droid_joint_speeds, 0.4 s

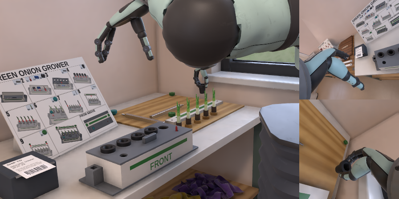R joints 52 97 -106 70 -121 18 -113, 316 -763 87, -8 -13 -99, 68 -74 4, 34, tips 13 15 105, 20 62 105, 6 61 105. L joints 71 48 -43 119 103 -131 119, 458 114 334, 0 0 -100, -100 0 0, 81, tips 13 10 103, 18 -89 104, 3 -90 105. Torso joints 358. Base. Camera 294 807 421, 16 -96 -25, -99 -16 -5

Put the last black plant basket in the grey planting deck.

[0.49, 0.39, 0.22, 0.60, -0.41, 1.30, -0.04, 0.77, 0.002, 0.009, -0.001, -0.001, -0.003, 0.000, 0.000, -0.004, -0.001, 0.00, -0.01, 0.00, -0.01, 0.00, 0.00, 0.00, 0.00, 0.000, 0.000, 0.000, 0.000, 0.000, 0.000, 0.000, 0.000, 0.000, 0.000, 0.000, 0.000, 0.000]
